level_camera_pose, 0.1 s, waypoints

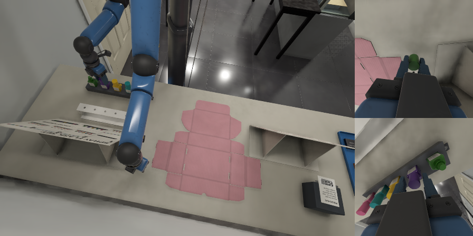R -369 731 579, 0 100 0, -83 0 55, 46. L -129 763 130, 0 100 0, -90 0 43, 28. Base. Camera 827, 5 90 44, 100 -6 0
R408683395500600500417500555046 L468691283500600500410500543028 B500500500

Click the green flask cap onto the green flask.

R408673397500600500417500556046 L470688293500600500410500544019 B500500499
